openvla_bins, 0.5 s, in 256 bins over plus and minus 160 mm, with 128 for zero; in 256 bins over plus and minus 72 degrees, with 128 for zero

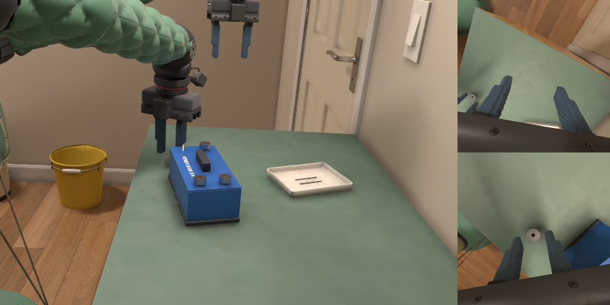R -120 -8 1003, -7 92 38, 92 20 -34, 32. L 3 -235 1147, -7 92 38, 96 -4 29, 60. Camera 416, 7 -92 -38

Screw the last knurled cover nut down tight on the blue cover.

128 131 129 128 123 126 74 128 128 128 128 128 128 139
